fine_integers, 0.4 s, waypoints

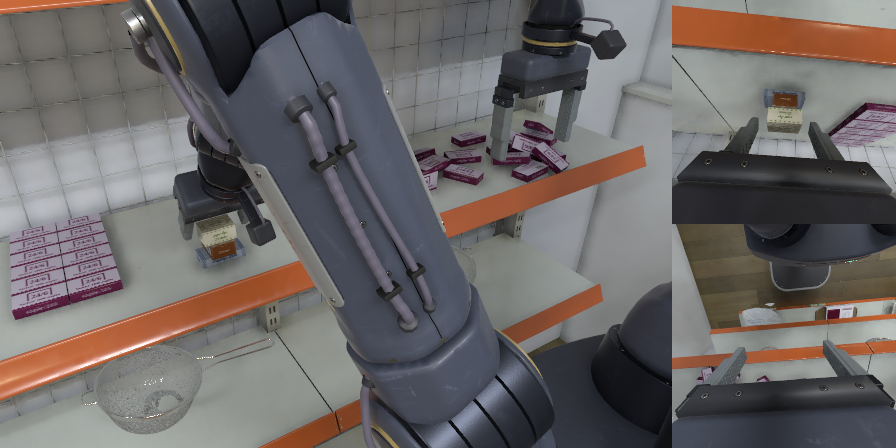R 325 -152 1131, 0 0 -100, 0 100 0, 110. L 509 243 1033, 60 0 -80, 0 100 0, 72. Camera -144 422 1422, 74 -42 -52, -50 -86 -2
32525,-15194,113060,-15,-31385,6,11000,50870,24337,103310,24,24978,11,7195

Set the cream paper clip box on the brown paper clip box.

32409,-15201,113097,-14,-31403,2,11000,43977,24359,107847,15,24961,6,10995
